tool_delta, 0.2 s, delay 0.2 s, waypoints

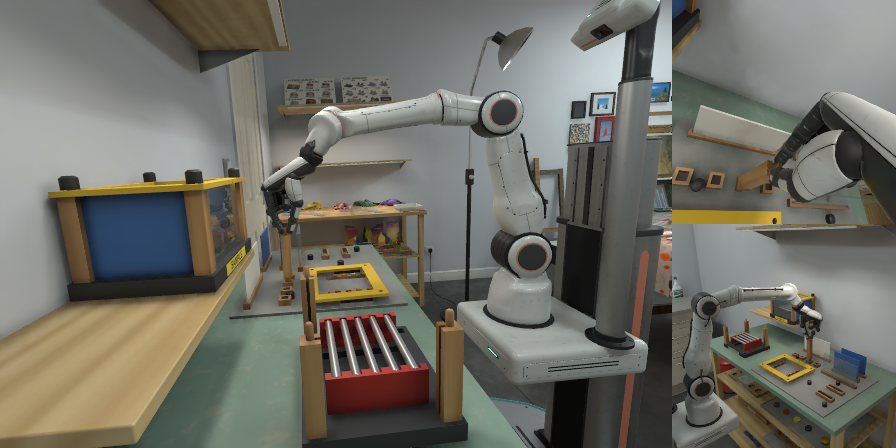R -149 164 897, 0 100 0, -96 0 28, 0, tips 21 52 176, 23 78 178, 9 64 90, -14 60 80, -31 59 73. Base. Camera 342, -1 18 98, 100 5 0

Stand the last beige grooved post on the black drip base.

R501500487500500500500t501512497i502487496m500500500r500500499l501500500 B500500501
